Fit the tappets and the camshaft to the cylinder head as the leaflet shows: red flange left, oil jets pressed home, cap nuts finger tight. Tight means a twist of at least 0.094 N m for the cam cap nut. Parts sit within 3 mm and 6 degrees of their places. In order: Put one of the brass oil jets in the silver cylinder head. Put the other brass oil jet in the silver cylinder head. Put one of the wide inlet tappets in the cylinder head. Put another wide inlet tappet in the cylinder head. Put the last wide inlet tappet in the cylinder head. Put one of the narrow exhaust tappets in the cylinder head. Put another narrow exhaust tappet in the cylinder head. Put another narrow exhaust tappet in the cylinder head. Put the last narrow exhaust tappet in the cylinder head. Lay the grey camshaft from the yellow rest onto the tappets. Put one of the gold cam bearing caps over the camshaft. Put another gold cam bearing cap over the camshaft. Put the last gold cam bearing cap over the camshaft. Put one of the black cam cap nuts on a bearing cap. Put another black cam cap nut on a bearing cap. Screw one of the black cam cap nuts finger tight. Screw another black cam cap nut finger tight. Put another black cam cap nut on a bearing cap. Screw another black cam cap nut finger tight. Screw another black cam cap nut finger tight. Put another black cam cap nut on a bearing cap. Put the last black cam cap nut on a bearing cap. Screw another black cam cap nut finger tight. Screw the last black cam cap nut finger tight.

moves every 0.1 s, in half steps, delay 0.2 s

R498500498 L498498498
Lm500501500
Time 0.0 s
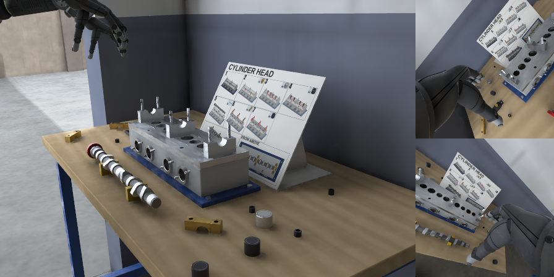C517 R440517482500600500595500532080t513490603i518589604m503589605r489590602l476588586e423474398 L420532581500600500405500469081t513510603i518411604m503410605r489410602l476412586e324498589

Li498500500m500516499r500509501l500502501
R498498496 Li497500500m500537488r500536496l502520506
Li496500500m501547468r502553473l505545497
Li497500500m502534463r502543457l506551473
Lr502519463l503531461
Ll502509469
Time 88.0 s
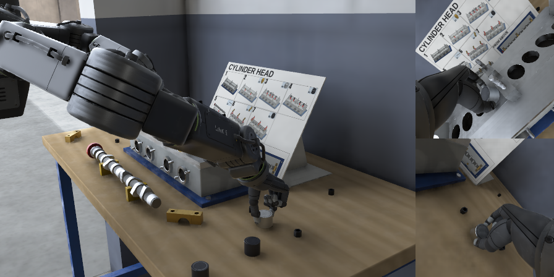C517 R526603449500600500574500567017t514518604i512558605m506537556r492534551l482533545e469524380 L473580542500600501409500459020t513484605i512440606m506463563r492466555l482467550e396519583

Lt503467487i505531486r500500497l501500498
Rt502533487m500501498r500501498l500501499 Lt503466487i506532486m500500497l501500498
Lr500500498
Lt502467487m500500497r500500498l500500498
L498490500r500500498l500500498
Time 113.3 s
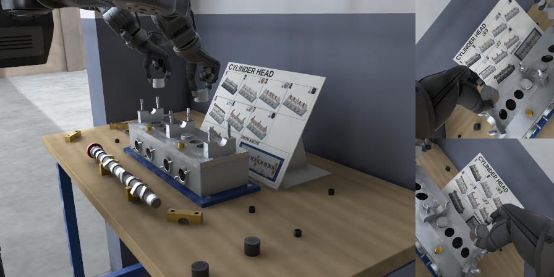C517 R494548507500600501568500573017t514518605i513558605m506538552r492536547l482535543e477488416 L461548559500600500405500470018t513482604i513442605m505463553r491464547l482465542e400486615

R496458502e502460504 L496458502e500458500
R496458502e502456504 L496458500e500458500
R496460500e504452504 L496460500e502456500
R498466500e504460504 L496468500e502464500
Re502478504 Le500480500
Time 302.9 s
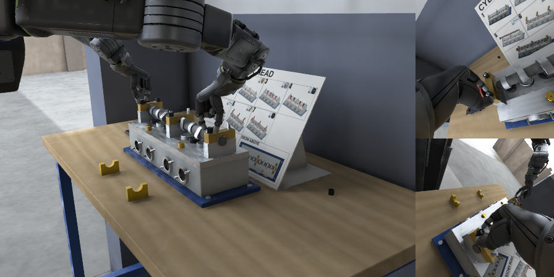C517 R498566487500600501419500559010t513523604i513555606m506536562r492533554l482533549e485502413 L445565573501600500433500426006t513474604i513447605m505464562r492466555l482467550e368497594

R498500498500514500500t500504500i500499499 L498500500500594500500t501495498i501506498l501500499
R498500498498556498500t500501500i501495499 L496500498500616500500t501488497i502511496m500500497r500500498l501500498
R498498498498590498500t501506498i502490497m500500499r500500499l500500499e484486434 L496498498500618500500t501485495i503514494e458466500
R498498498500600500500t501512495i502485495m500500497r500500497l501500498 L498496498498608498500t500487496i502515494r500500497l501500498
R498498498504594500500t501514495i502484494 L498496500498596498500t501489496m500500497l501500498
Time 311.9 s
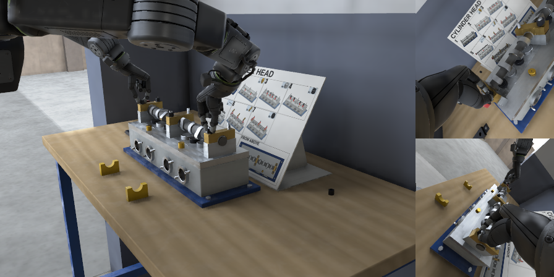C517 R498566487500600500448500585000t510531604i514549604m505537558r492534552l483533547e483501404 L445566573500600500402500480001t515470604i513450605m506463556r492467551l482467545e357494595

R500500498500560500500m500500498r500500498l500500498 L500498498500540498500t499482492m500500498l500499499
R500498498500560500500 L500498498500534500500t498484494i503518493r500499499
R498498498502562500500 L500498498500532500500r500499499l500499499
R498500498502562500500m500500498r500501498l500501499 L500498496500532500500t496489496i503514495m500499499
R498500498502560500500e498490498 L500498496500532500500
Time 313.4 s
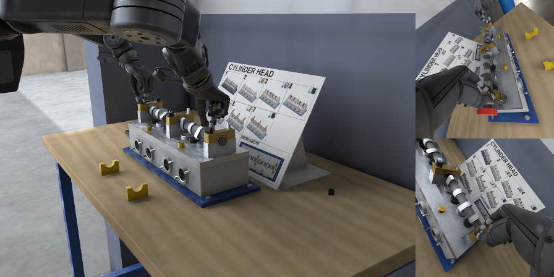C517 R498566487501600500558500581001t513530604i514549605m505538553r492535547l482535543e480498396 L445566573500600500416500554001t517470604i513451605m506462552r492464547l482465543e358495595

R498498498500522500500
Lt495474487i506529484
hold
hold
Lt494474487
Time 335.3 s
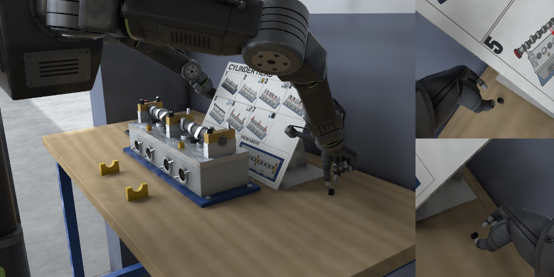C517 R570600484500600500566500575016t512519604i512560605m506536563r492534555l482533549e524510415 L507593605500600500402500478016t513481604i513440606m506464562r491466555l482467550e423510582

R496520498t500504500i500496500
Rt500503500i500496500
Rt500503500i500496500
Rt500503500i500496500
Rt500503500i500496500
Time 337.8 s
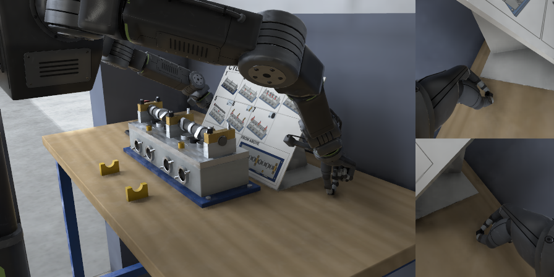C517 R570606484500600500570500572002t513529604i514549605m506538553r492534548l482534543e523515416 L507606604500600500401500511004t512474605i513451606m506464562r491466555l482467550e428528573

Lt501487496i502512496m500500497r500500497
hold
Lm500500497r500500498l501500498
L496496496r500500498
Lm500500497r500500498l500500498
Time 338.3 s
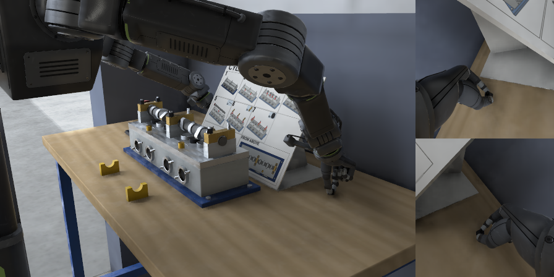C517 R570606484500600500569500572002t513529604i514549605m506538553r492534548l482534543e523515416 L507606604500600500401500511003t513473604i513452605m506464559r491466553l482467548e428528573

hold
Lm500500497r500500498l500500498
hold
hold
R494470497500498500500 L494468497m500499498r500499498l500499499
R487440493500494500500 L488436497e464450541
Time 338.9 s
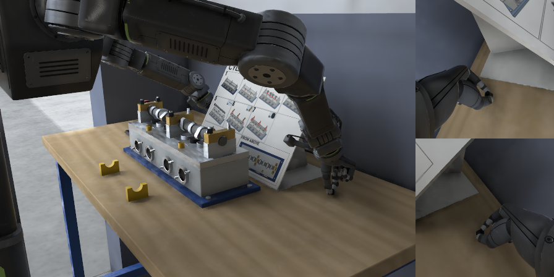C517 R570606484500600500570500572002t513529604i514549605m506538553r492534548l482534543e523515416 L507606604500600500401500511003t512473604i513452605m506463555r492467549l482467544e428528573

R467416483500484498500 L468410495500498500500e434424560
R444412475500470500500 L445402487500496500500e416412563
R430418476500462500500 L426404473498492500500
R423428481500458502500e489450443 L417410458498490502500
R422438491500456502500 L417422442498488502500
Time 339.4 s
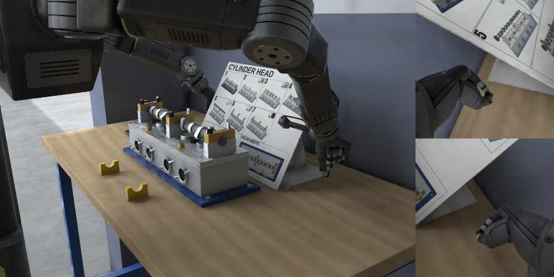C517 R564591481501600500560499580002t513529604i514549605m506538553r492534548l482534543e523507407 L501590603500600501400500509003t512473604i513452605m506462553r492466548l482466543e417516583

R424442499500454502500 L422430429498486502500
R425446505500454502500 L433436414496484500500
R425448507500454502500 L444438405496482500500
R427450512500454502500 L457442396498480502500
R426450516500454502500 L468446389500480502500
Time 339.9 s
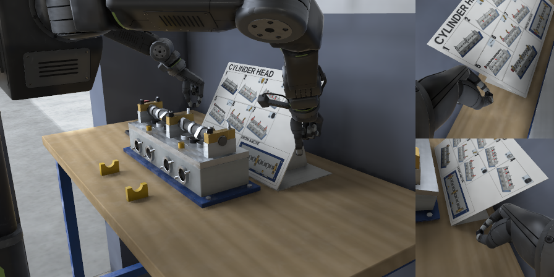C517 R547577480501600500530500595002t513529604i514549605m506538553r492534548l482534543e521497396 L484573589500600501400501498003t512473604i513452606m506462553r492466548l482466543e395498590

R428452520500454502500 L480452384500480502500
R430454522500454500500 L490454383498482500500
R430456524500454500500t502510497r500501499l500501499 L501458382498482500500
R429456526500454502500 L507464380500482500500e572494502
R429458528500454502500 L513472381500482500500e599492493
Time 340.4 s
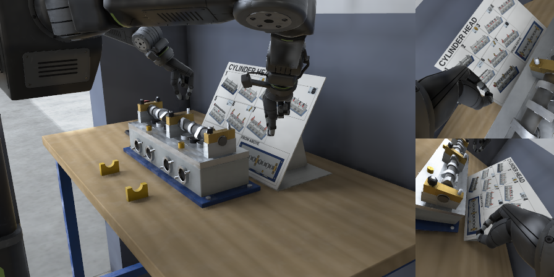C517 R531566484501600500495500600002t513529604i514549605m506538553r492534548l482534543e520493394 L479562563500600500401500483003t512473604i513452606m506462553r492466548l482466543e388497589

R431462530500454502500 L518480387500484500500
R433470532500456500500e513492537 L518494409500486500500
R435476532500458500500e514492547 L514508435
R445492527500464500500 L505512464498496500500
R460506521500474502500
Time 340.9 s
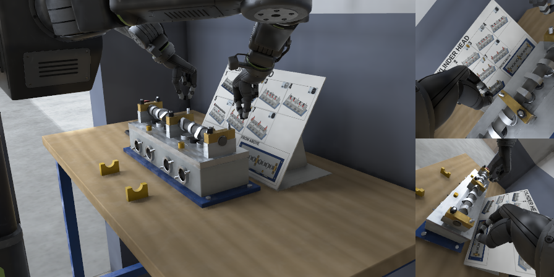C517 R516558491501600500460500592002t514529604i514549605m506538553r492535547l482535542e522491399 L482557539500600501405500470003t512473604i513452606m506462553r492466548l482466543e408496588

R477510512500486502500 Lt503488496r500499499l500499499
hold
R496500500 L498498498
hold
hold
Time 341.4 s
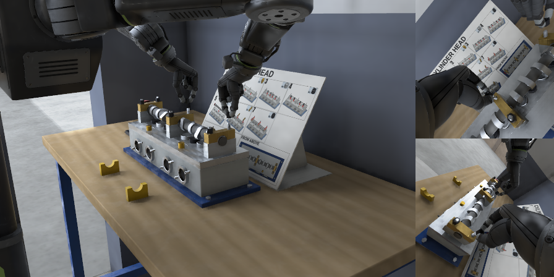C517 R510559494500600500447500585002t514529604i514549605m506538553r492535547l482535542e524492406 L483559536500600500405500469003t514472604i513452606m506462553r492465547l482465543e413497587

Lt500489496r500499500
hold
L498500502
L500502502
hold
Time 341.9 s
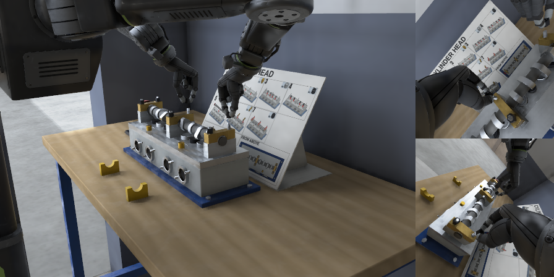C517 R510559494500600500447500585002t514529604i514549605m506538553r492535547l482535542e524492406 L483559536500600500405500470003t514472604i513452606m506462553r492464547l482465542e413497587

L498500500
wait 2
R496506500 L500506500
R496514502 L502514502502500500500
R496518502 L502518502
R498516500 L500516500
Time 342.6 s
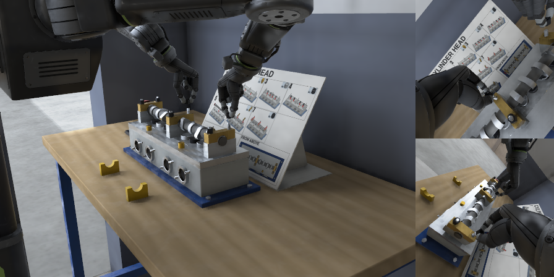C517 R510559494500600500447500585002t514529604i514549605m506538553r492535547l482535542e524492406 L483560537500600500405500470003t514472604i513452606m506462553r492464547l482465542e413498587

R498512500502500498500 L498512498
R498510500 L498510498
Lt499489497i502512495
R498504498
hold
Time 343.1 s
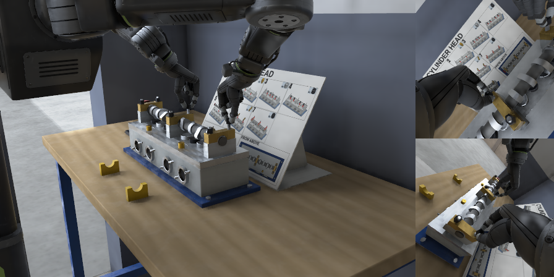C517 R510563495500600501447500585002t514529604i514549605m506538553r492535547l482535542e524494406 L484563537500600500405500470003t513472604i513452606m506462553r492464547l482465542e414500587

hold
Lt502488496
Rt501511497i501488496r499501500 L498500498t502486496i502512496
R498506498t501512496i502487495 L498506498t502485495i502513495
R498512498498506500500t501513496i502486495 L498512500500504500500t502485495
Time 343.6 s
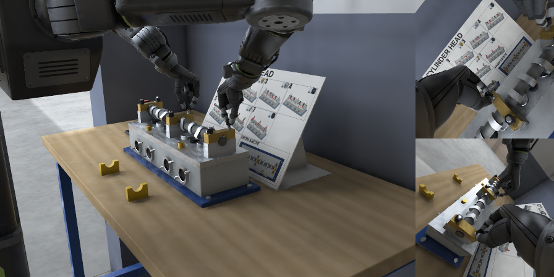C517 R510563495500600501447500585002t514529604i514550605m506538553r492535547l482535542e524494406 L484563537500600500405500470003t512473604i513453605m506462553r492464547l482465542e414500587

R498512498498534500500 L496510500500532500500i503514494
R498506498498566500500 L496504500500566500500e463478509
R494500497500588500500t501511496e494500473 L496500500500590500500
R494500497502598500500 L494498499498602500500
R496500498502604498500 L496498498498604500500
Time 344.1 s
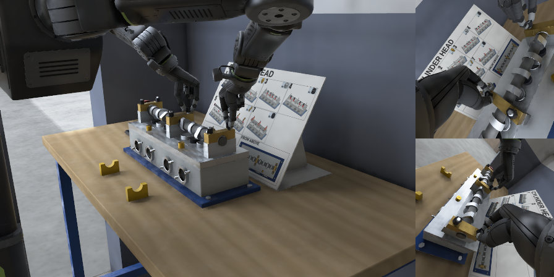C517 R510565495500600499471501596001t514530604i513550605m506538553r491536547l482535542e524492406 L483565537499600501400499495002t512472604i515452605m506462553r492464547l482465542e411500587

R498498498504600498500 L496496500498598500500t503488496
R498498500504594498500 L498496502498588498500e519474494
R498498500504580498500 L500496502498576498500e510522499
R498498500502552498500 L498496500498552498500
R496498500500524498500 Lt503488496i500517493
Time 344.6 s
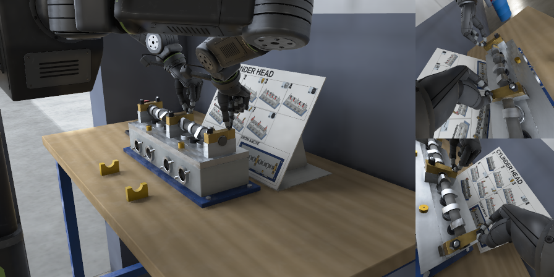C517 R510565495499600500544500590002t513529604i513550605m506538553r491536547l482535542e523501403 L483565537499600501424499565002t512471604i516451606m506462553r492464547l482465542e409489587

hold
Li503516494
hold
R496498500500508500500 L496496500500508502500
R496498500500536500500 L496498500500544502500
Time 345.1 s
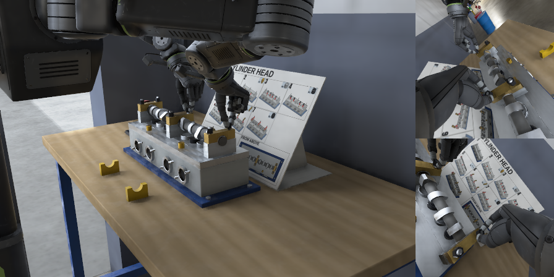C517 R510565495500600501558499581002t513529604i513549605m506538553r491536547l482535542e524504407 L483565537500600500436500577002t514471604i513451606m506462553r492464547l482465542e409493588

R496498500500558500500t502509497i502490496e509500553 L496498500500582502500
Rt501503499i501497499e508488549 L496498500500606500500
R496500500500506498500t500499500i500501500e505476516 L496496498498610500500
R496500498498454500500t500499500e499468470 L496496498498598500500
R496498498498412500500t500498500i499502500 L496496498500582500500
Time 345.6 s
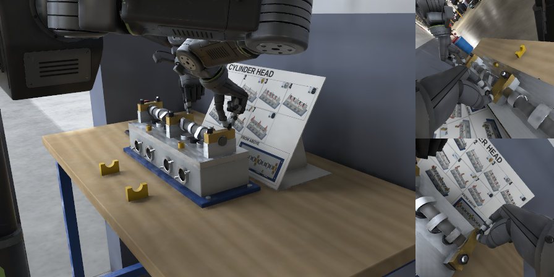C517 R510565495500600501577499564003t512528604i514550605m506538553r491536547l482535542e525504413 L483565537500600501481499598002t515470604i515450606m506462553r492464547l482465542e414497586

R498498498498390500500t500497500i499502500 L496498498500564500500e554494477
R498498498500384500500t500497500i499503500 L496498500502548502500t500492498i501513496
R498496500502394502500i500502499e497434492 Lt500497499i500503499
R500494500504408502500 L496498502500504500500t500499500i500499500
R502494502504416500500e502462522 L496498502500484500500t500500499i500498500
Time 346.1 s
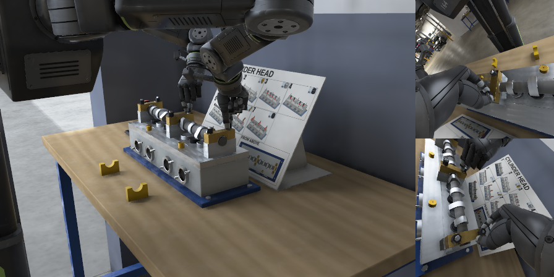C517 R509566494501600498516502599009t512524604i512555606m506538553r491536547l482535542e524496405 L483565537500600500535500594003t514472604i514451606m506462553r492464547l482465542e427499581

R502496504502416500500e503522508 L496498502500456500500t500501500i500498500
R500496502502412500500t500499500m500499504r500499504l500499503 L498498500502430500500t500502500i500498500e454486522
R496496500502402502500i500501501m500500505r500499503l501497503 L498500498500408498500t500505500i500494499m500500502r500500501l500500501
R496496500502392502500m500500505r500498506l500499504 L498498500500394498500i499496499m500500505r500500503l500501503
R496498502502396502500m500498504r500500503l501498503 L496500500498388498500t499503500m500501506r500501503l501503504e434466520
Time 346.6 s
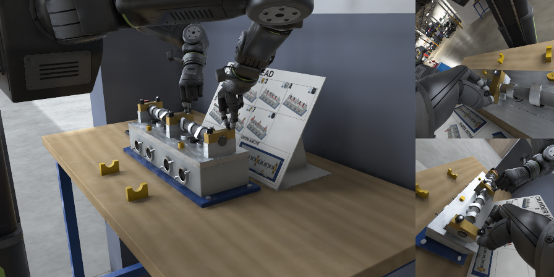C517 R510565494501600499450501586010t512524604i513555605m506537555r491535549l481535544e524492407 L483565537499600501507499600007t514474604i514447606m506462553r492464547l482465543e423498583

R496498502500410502500t500499501m500499504r500500503 L496498502500388498500m500501506r500502505l500501503
R498498500500430500500l501499502e505506559 L498496500500394498500r500501503l501502503
R498498498500450500500r500500502 L496496496498404498500r500500503e482458500
R500498498500462498500m499500502 L495496491496414498500m499500502r500500502l501501502e475514506
R498500498500470498500t500506500i500494500r500499502l500501502 L497498494498412498500e471558511
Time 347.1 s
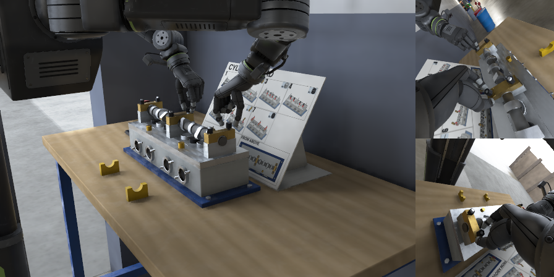C517 R509565495500600500406500533011t512522605i513556606m506536561r491534554l482532548e526499418 L483565538499600502429498571012t513478604i513443605m506464561r492466553l482468547e412487587

R498500500498476498500l500501501 L500498500500398498500m500500501r500500502
R498500500498484500500t500506500i500493500m500501500 L502496502502386496500l500499501
Rt501506500i501493500 L502496500503380494500r500500501e539558491
R500498498500522500500t500501500i501493500 L502496498503398494500t500496500i500504500
R498500496500566498500t500507498i501493498r500500499e499492448 L502496498500434496500
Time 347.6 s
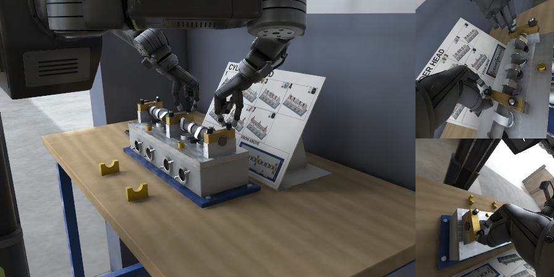C517 R509565495500600500401500514004t512527605i513550606m505536562r491533556l482533550e526499424 L482565538498600500400498501012t513478604i513443605m505464562r492466555l482468549e408496588

R498500496500602498500t501513496i502488495m500500498r500500498l500500498 L500498498500466498500t500496500i500504500
R500500498502618500500t502517493i503484492m500500497r500500497l501500498e494476415 Lt500497500i500504500
R500498498504618500500t503516494l501500498 L496500498502514500500t500497500i500505500
R500498498504606500500m500500497r500500498l501500498e490452453 L498500498502546502500t500497500i500503500
R498498498502596500500t503513495r500500498e492448473 L498500500502572502500t500496500i500500499e461472515
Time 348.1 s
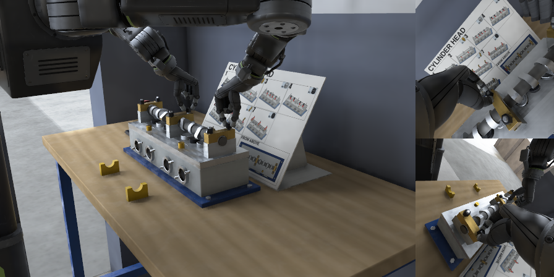C517 R509565495501600499427502568001t511530604i513550606m505537560r491533553l482533548e525496413 L483565537501600500407500462004t513473604i513448606m505464562r492466555l482467550e414502586

R496498498502590502500m500500497r500500498l500500498e494474479 L498500500500584500500t499500500i501504499
R496498498502588502500e495516471 L498498500500590500500t500495498i501510497m500500499r500500499
R496498498504588500500m500500498r500500498l500500498 L498498498498590500500t500490496i502516495m500500497r500500497l500500498
R498498498504590498500m500500498r500500498 L498498496498588500500t501487495i503518493
R498496498504590498500 L498496498498586500500i503518494m500500497
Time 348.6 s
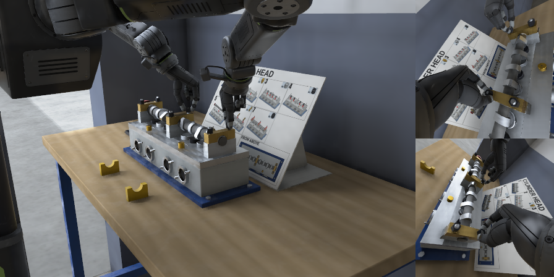C517 R509566495500600498492502600001t511530604i513550605m505537556r492533551l482533545e524490405 L483565538499600501402499520002t513470604i513448606m506464562r492466555l482467550e407496588

R498496498502590498500t504513496m500500498r500501498l500501499 L500498500500586500500i503517494m500500497r500500498l501500498e520482496
R498496500502596498500 L500498500500594500500t503489496r500500498e516540499
R496498500502602498500t503511496i502486495e513516577 L498498498498604500500m500500497r500500498l501500498
R496498500502576498500t500505498i501494498r500500501 L496496498496616500500t502488496r499500498l500500498
R498498500502532498500t499500500i500501500m500500501r500499501l500499501e505490533 L496496498496620500500
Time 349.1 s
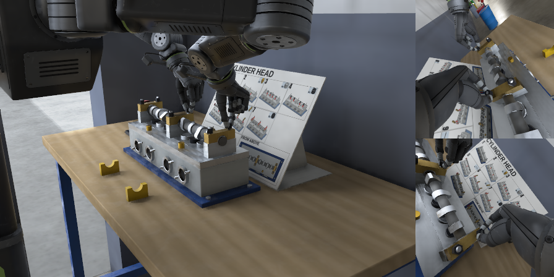C517 R509565494500600500560501580001t513530604i513550606m505537554r492534548l482534544e524501407 L483565538499600502438498578001t513470604i513449606m506463557r492466551l483467546e410490587

R498498500500472498500t500499500 L496498496496612500500m500500498r500500498l500500498
R498498498498422500500t500499500i500502500 L496498496498596502500
R496498498498394500500t500499500i499502500e489460441 L496498496500574502500e563508473
R496498498500384500500t500496500i500505500 L496496498500558502500t502489496i502514495m500499499r500499499l500499500e552488477
R496496498502394500500t500496500i499505500m500501503r500500503l501500501 L496498500500534500500t501495498i501505498
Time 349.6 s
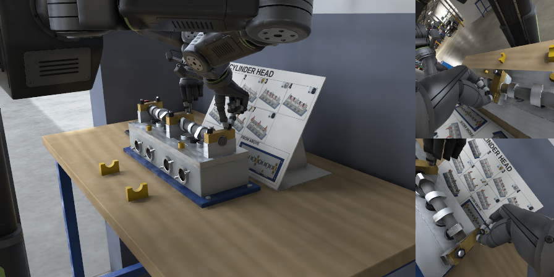C517 R509566495500600499555501583005t512527604i513552606m505537555r492533549l482533545e525499410 L483565537500600500518500598001t512471604i513450606m506463554r492466549l482467544e422500584

R498494500504408502500l501499502 L496498500500512500500t500499500i500499500m500500501r500500501l500500501
R500494502502420502500i499501500m500500504l500500504 L496498502502496500500t500500499i500498500r500501501l500501500
R502494504502424500500i500499500r500500502l500500503e502482522 L496498502502474500500t500501500i499498500e484492505
R504496504502422498500m500500502r500500502l500500502e505540507 L496498500500448500500t500501500i499497500
R498496502502416500500m500500502l500500502 L498500498500426498500t500504500i499495500
